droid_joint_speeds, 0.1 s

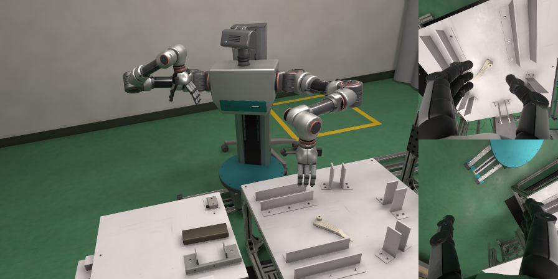R joints 105 55 -64 124 -59 115 168, 320 -255 894, 0 0 -100, 0 100 0, 126, tips 0 -75 145, 23 74 147, 0 74 147, -23 74 147. L joints 101 48 -97 90 97 -91 49, 649 363 723, 0 0 -100, -99 -12 0, 61, tips 0 43 145, 23 -36 147, 0 -36 147, -23 -36 147. Torso joints 380. Base. Camera 1679 388 1496, -81 -32 -50, -31 95 -11

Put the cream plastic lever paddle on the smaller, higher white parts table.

[-0.01, 0.01, 0.00, 0.00, 0.00, 0.00, -0.01, 0.00, 0.000, 0.000, 0.000, 0.000, 0.000, 0.000, 0.000, 0.000, 0.000, 0.000, 0.000, 0.000, -0.28, 0.20, -0.03, -0.16, -0.20, 0.19, -1.31, 0.62, 0.000, -0.105, -0.019, 0.000, 0.054, -0.017, 0.000, 0.054, -0.017, 0.000, 0.054, -0.017, 0.000, 0.000, 0.000, 0.00]
